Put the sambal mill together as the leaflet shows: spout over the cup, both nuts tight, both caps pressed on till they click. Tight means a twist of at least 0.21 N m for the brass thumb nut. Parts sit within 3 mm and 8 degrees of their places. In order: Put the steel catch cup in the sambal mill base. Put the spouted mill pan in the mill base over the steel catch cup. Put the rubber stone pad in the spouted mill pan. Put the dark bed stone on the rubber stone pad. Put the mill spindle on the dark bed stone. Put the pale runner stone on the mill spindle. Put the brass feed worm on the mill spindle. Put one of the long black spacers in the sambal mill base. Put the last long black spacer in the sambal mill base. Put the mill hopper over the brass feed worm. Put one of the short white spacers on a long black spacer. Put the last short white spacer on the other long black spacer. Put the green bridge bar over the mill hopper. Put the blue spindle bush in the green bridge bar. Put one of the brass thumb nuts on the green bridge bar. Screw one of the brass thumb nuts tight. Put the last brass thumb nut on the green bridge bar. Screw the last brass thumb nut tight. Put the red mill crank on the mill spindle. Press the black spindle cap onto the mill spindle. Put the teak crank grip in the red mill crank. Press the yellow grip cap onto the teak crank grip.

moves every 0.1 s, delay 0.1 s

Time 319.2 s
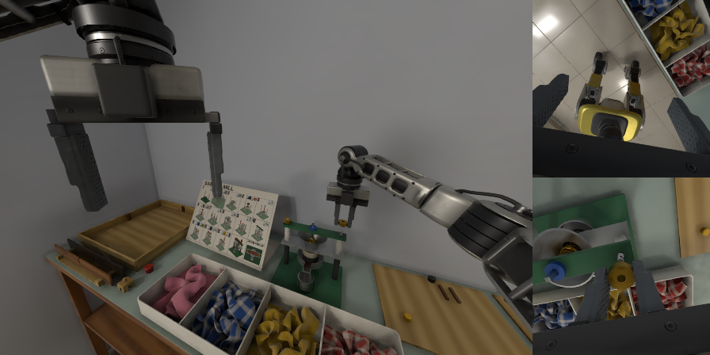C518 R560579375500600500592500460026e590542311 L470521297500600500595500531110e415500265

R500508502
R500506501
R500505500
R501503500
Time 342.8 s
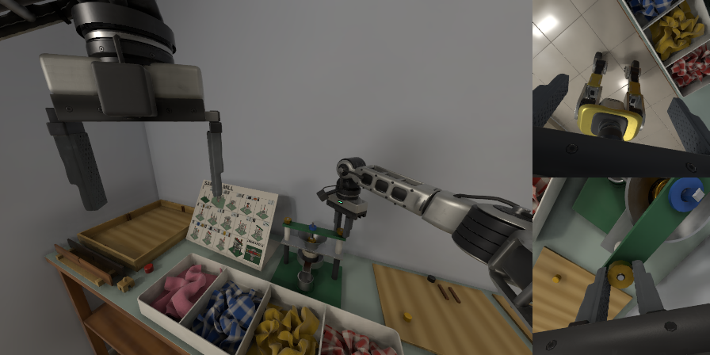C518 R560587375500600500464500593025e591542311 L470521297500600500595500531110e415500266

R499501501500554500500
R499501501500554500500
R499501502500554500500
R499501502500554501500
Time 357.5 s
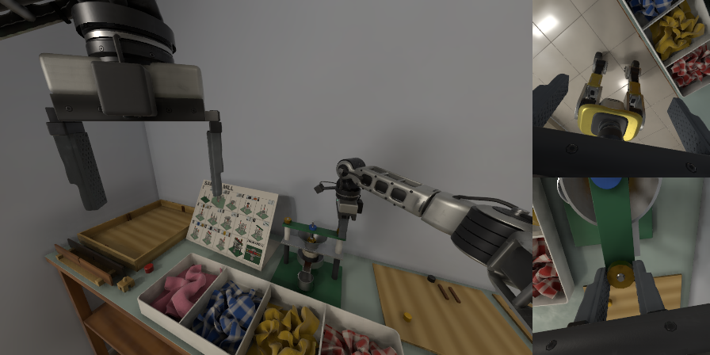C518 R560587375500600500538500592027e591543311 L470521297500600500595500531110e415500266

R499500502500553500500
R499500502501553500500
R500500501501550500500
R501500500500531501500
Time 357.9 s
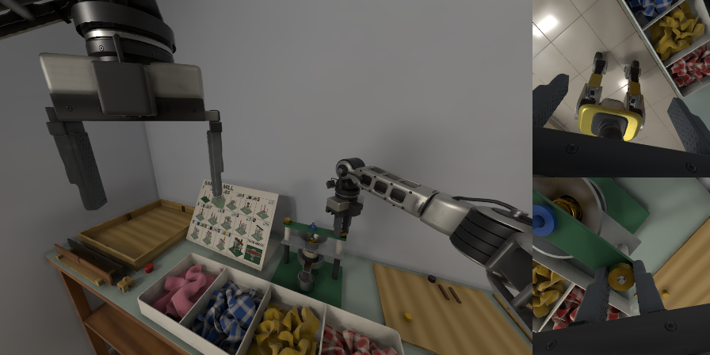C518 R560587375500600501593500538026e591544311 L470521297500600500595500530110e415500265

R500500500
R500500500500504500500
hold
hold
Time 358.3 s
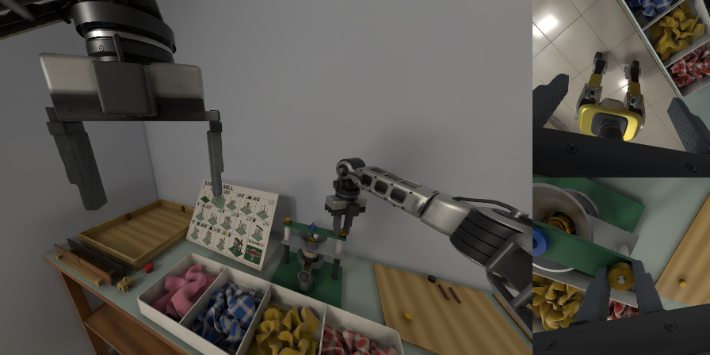C518 R560587375500600500598500522025e591544311 L470521297500600500595500530110e415500265

R500500500500502500514
R500500500500502500510
hold
hold
R500498500
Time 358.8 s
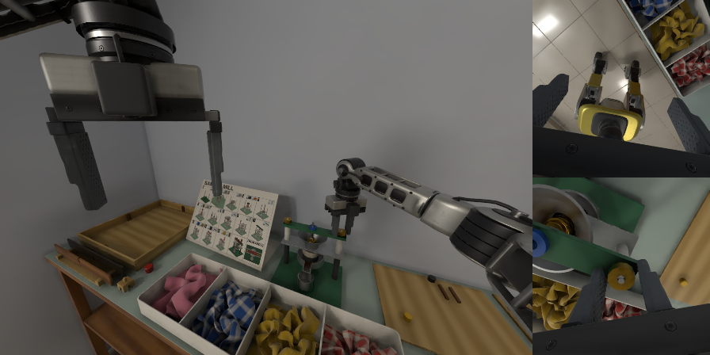C518 R560587375500600500598500521035e591544311 L470521297500600500595500530110e415500265

R500488500
R503477499500501500500
R516475492500503500500
R532482485500505500513
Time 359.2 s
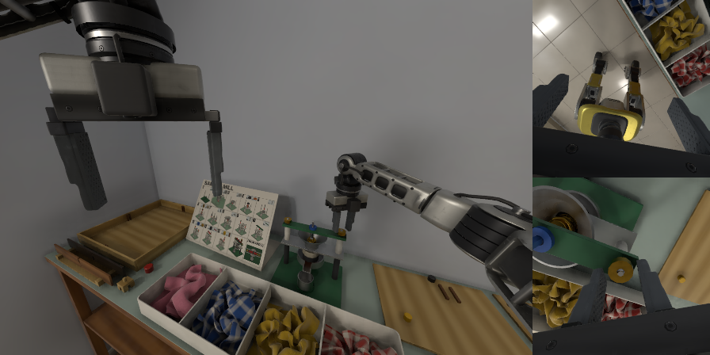C518 R561582375500600501598500520035e590542311 L470521297500600500595500531110e415500265

R543494480500505500500
R547505478499505500500
R546514478499505500500
R544521479500506500500
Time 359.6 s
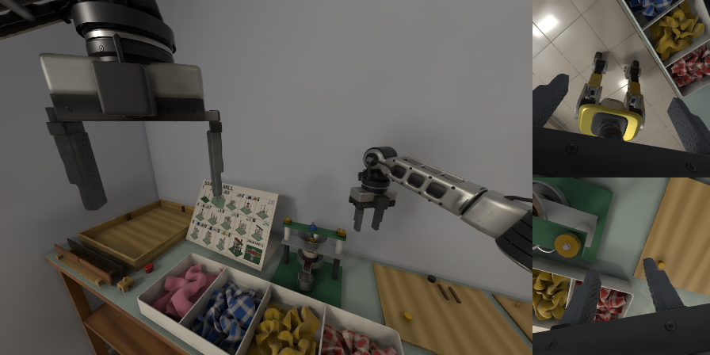C518 R578579367500600500599500512048e603542302 L470521297500600500595500530110e415500265

R544524479500506500500
R544524479500505500500
R545524479500505500500
R545524479499506500500
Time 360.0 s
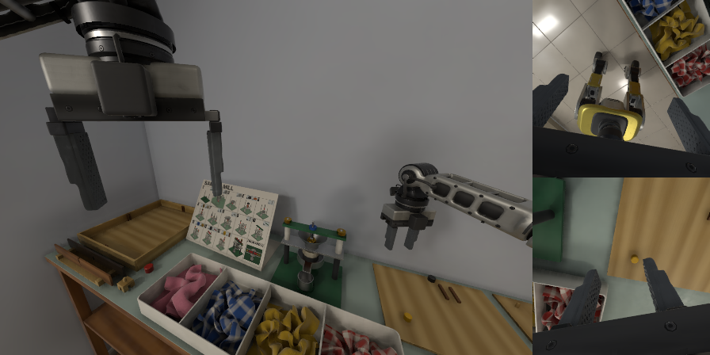C518 R598589358500600501600500504048e615543288 L470521297500600500595500530110e415500265

R545524479499506500500
R545524479500505500500
R544524479500505500500
R543524479500506500500
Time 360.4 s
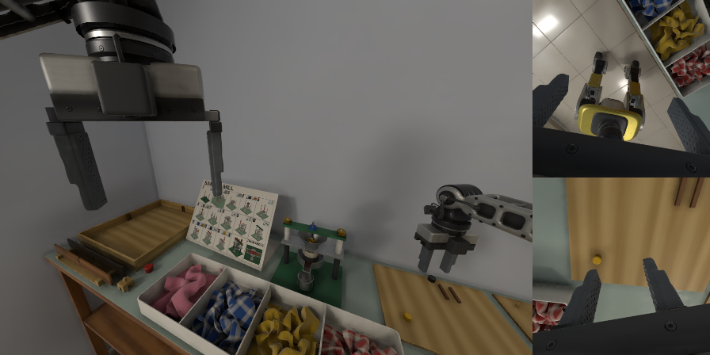C518 R618600349500600500600500495048e621542277 L470521297500600500595500531110e415500265

R541522481500505500500
R537520483500504500500
R529515486501504499500
R520510490500503499500
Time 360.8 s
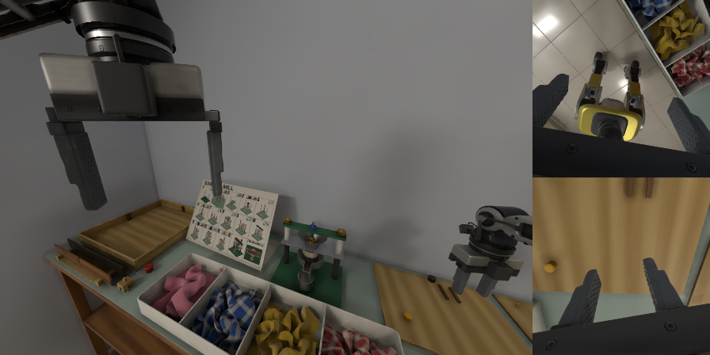C518 R636610341499600500599501488048e623541271 L470521297500600500595500531110e415500265

R510505494
R502502499500500500500
hold
hold
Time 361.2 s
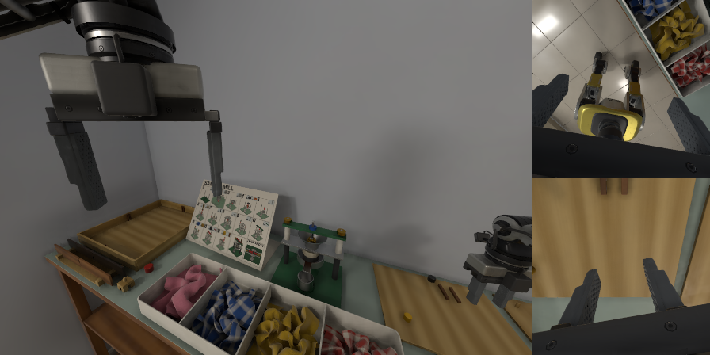C518 R642612338500600500599500485048e624541270 L470521297500600500595500531110e415500265

B499500499
B495500490
B487500474
R502500498 B478501456
R503500497 L503499498 B472501445
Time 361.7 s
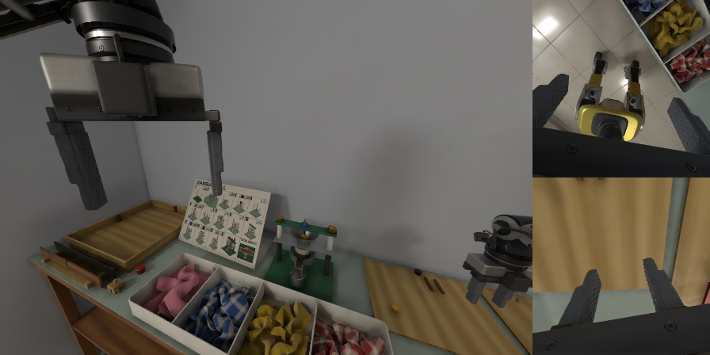C518 R642612338500600500599500485048e623541273 L470521297500600500595500530110e414500264

R502499497 B470502441
B473502445
B478501455
B486500471
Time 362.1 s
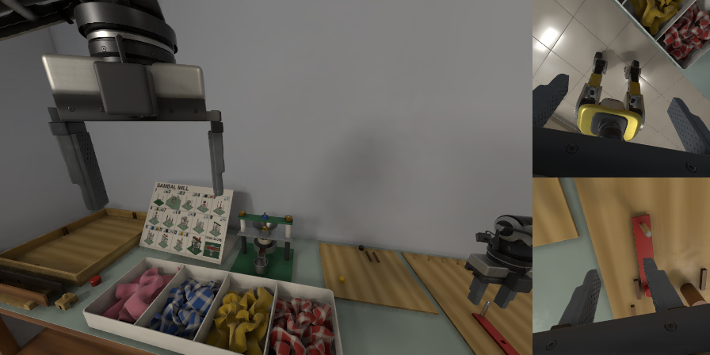C518 R642612337500600500599500485048e622540273 L471521297500600500595500531110e414500266

R499501502 L499500501
R498501503 L498501501
R497500503
hold
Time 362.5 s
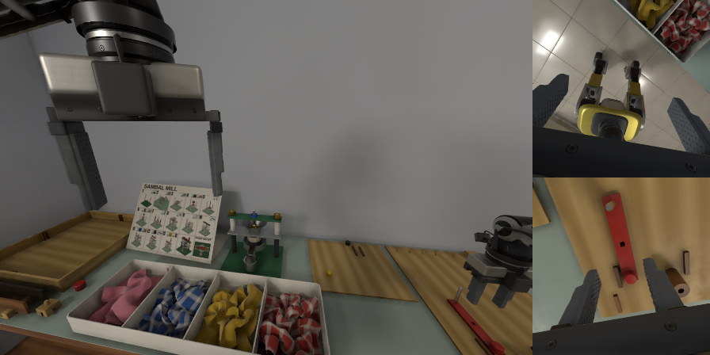C518 R642612338500600500599500485048e624540269 L470521296500600500595500531110e415500265

L501499499
hold
hold
hold
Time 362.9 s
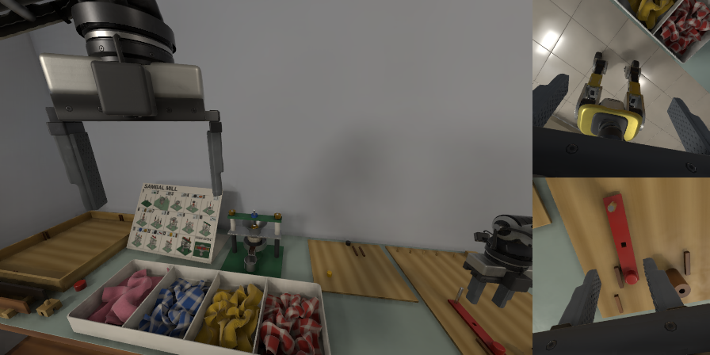C518 R642612338500600500599500485048e624541270 L470521297500600500595500531110e415500265

hold
R501510500
R502521500
R502529501
R502533501
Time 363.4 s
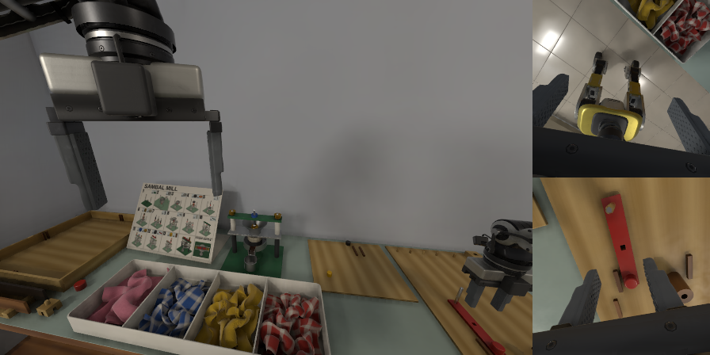C518 R642617338500600500599500485048e623541271 L470521297500600500595500530110e415500265

R501530500
R501523500
R501517500
R501513500
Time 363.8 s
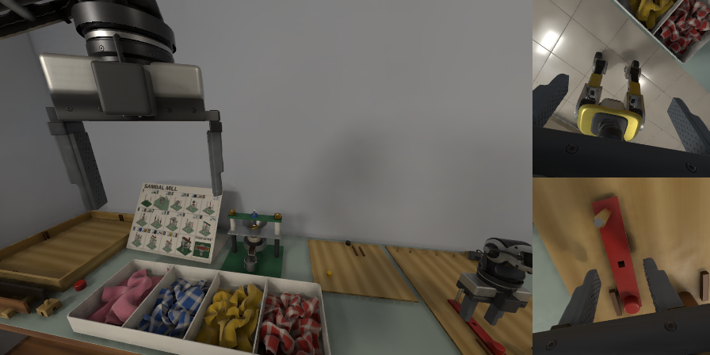C518 R643630338500600500599500485048e621545276 L470521297500600500595500530110e415500265

R500509500
R499507500
R500504500
hold
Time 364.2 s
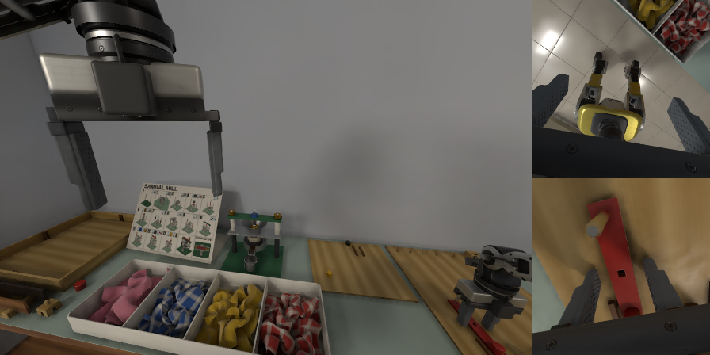C518 R643634338500600500599500485048e621547277 L470521297500600500595500530110e415500265

hold
hold
R500500500500499500460
R500500500500499500460
R500500500500500500460
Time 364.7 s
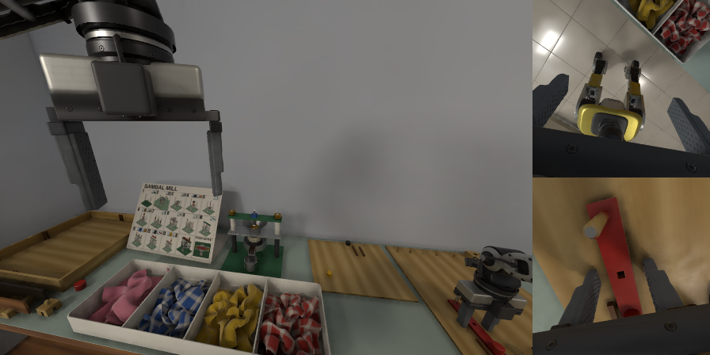C518 R643635338500600500599500486042e620547278 L470521297500600500595500531110e415500265

R500500500500501500490
R500493500500501500490
R500483500500501500490
R497475501500505500500
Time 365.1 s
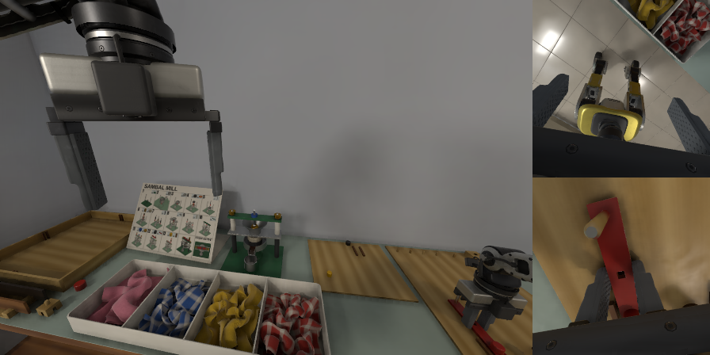C518 R643634338500600500599500485025e621547277 L470521297500600500595500531110e415500265

R492473503500512500500
R486475505500517500500
R480479507500518500500
R476482509500518500500
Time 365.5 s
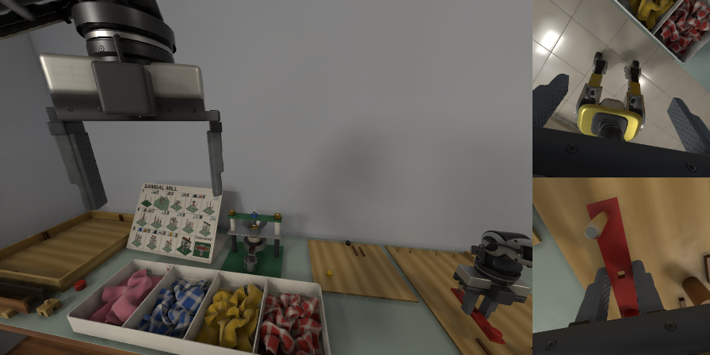C518 R639623339500600500595500469025e622543273 L470521297500600500595500531110e415500265

R476483509500519500500
R475483509500519501500
R475483509500518501500
R475483509500518500500
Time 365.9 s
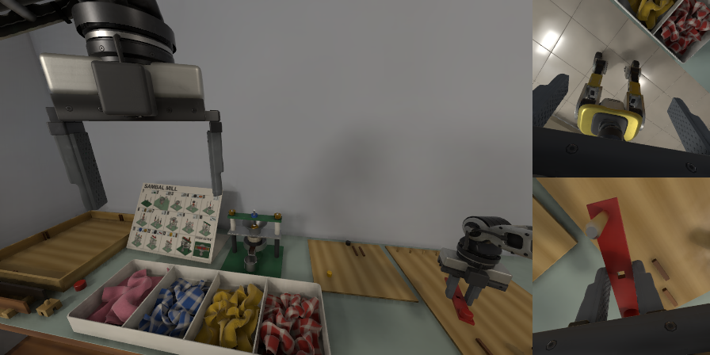C518 R629615343500600500583500444025e623542273 L470521297500600500595500531110e415500265

R475483509500519500500
R475484509500519500500
R475483509500519500500
R475483509500518500500
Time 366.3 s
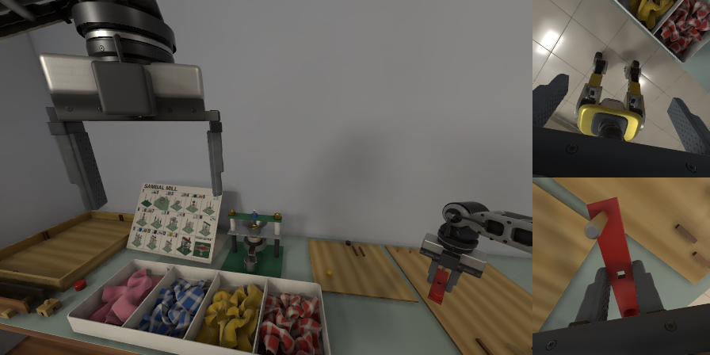C518 R617607347500600500563500422025e622543275 L470521297500600500595500530110e415500265

R475483509500518501500
R476483508500519500500
R475483509500519500500
R475483509500518500500
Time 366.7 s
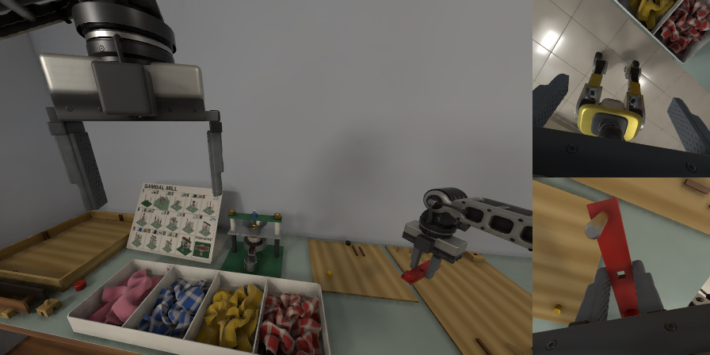C518 R606600351500600500539500408025e620544280 L470521297500600500595500530110e415500265

R474483508500518500500
R474483508500519500500
R475483509500519501500e491499516
R476483510500518501500e490497516
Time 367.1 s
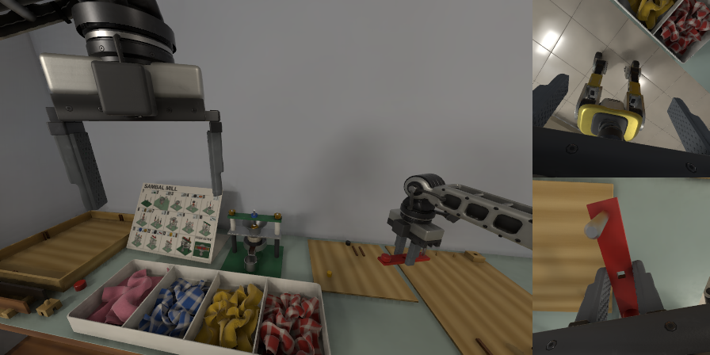C518 R595592354501600500511500401025e616545286 L470521297500600500595500531110e415500265

R476483509500518500500e489496517
R475483509500518500500e487498518
R475483509500518500500
R476484509500519500500
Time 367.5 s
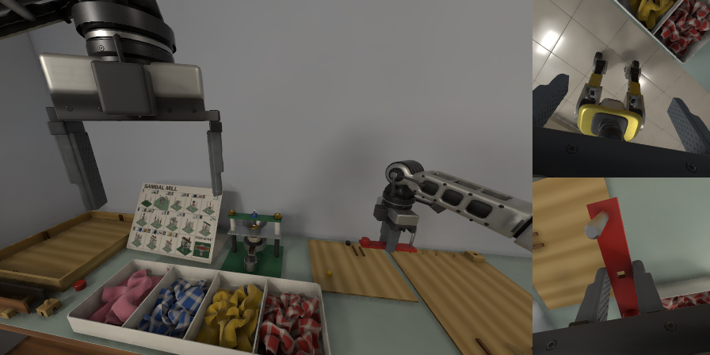C518 R584584358500600500483500401025e611543293 L470521297500600500595500531110e415500265

R476484509500519500500
R477484509500517500500
R479485508500516500500
R482487506500514500500
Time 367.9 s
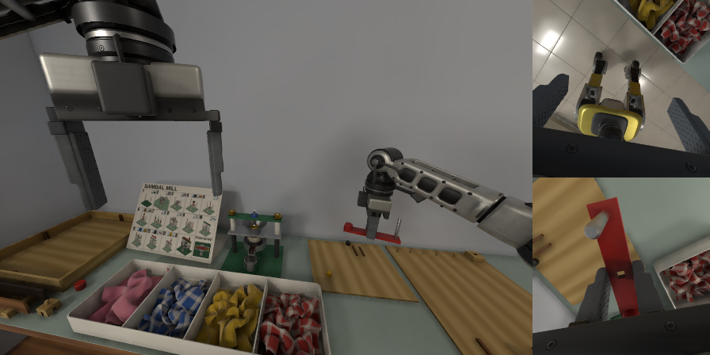C518 R573577362500600500456500410025e604542300 L470521297500600500595500531110e415500265

R487490505500510500500
R492494503500506500500
hold
hold
